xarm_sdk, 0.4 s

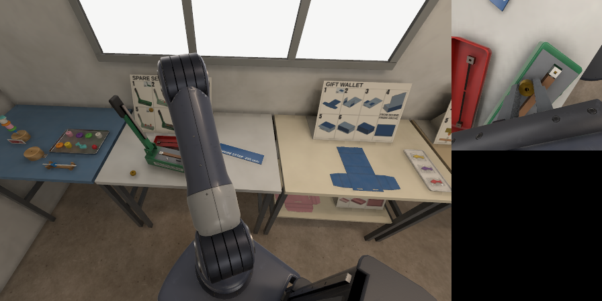R 456 -282 833, 0 0 -100, -95 31 0, 24. Base. Camera -13 91 1551, 39 -51 -77, -80 -60 0
arm.set_servo_cartesian([455.9, -281.8, 833.2, 179.9, -0.2, -108.1])
arm.set_gripper_position(188)
base.move(0.0, 0.0, 0.0)

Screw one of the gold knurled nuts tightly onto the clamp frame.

arm.set_servo_cartesian([456.3, -282.1, 833.5, 179.9, -0.2, -163.6])
arm.set_gripper_position(104)
base.move(0.0, 0.1, 0.0)
